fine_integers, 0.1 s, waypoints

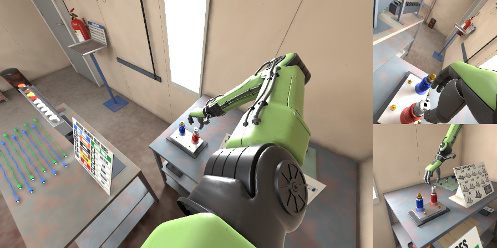R 380 -515 1041, 0 0 -100, 100 -7 0, 47, tips 15 16 124, 24 78 126, 7 78 126, -10 40 66. Base. Head -52 50. Camera 97 -61 1683, 40 -51 -77, -79 -61 0
38046,-51534,104107,-23009,-21368,-15,4701,1476,1580,12449,2366,7786,12562,651,7777,12563,-985,4028,6590,0,0,0,-9089,8728

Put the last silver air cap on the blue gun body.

38011,-51815,104707,-23111,-21343,-34,4806,1483,1513,12448,2364,7730,12558,647,7788,12577,-983,4029,6600,4,0,0,-9043,8762
